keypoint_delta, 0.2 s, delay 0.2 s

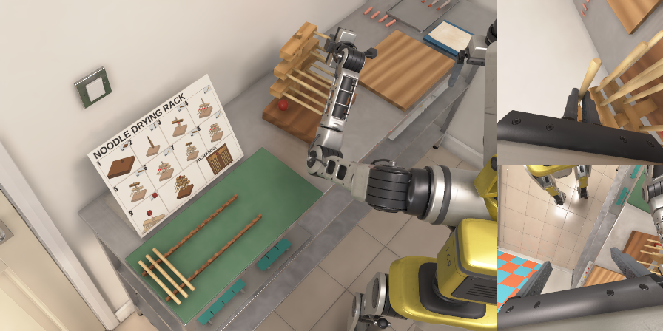R 546 809 829, 0 100 0, -99 0 17, 110. L 263 983 1200, -10 40 91, -28 87 -41, 9. Base. Camera 1253, 0 81 59, 100 0 0

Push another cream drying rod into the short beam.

R500500500 L501500499496513495504488506
